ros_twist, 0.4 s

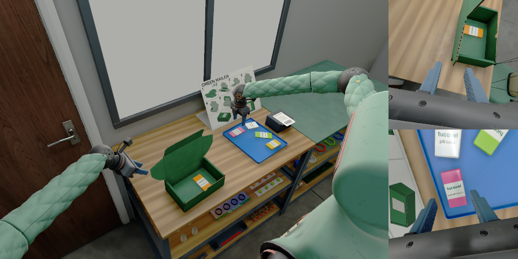R 834 -452 99, 0 -10 -99, -100 -2 0, 60. L 719 204 221, 3 -65 -76, -100 -7 2, 40. Base. Camera 50 389 1022, 62 -41 -66, -56 -83 0

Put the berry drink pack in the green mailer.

right_twist: {linear: {x: -0.004, y: 0.001, z: -0.104}, angular: {x: 0.00, y: 0.00, z: 0.00}}
right_gripper: {position: 0.060}
left_twist: {linear: {x: -0.001, y: 0.000, z: 0.001}, angular: {x: 0.00, y: 0.00, z: 0.00}}
left_gripper: {position: 0.040}
cmd_vel: {linear: {x: 0.000, y: 0.000}, angular: {z: 0.000}}
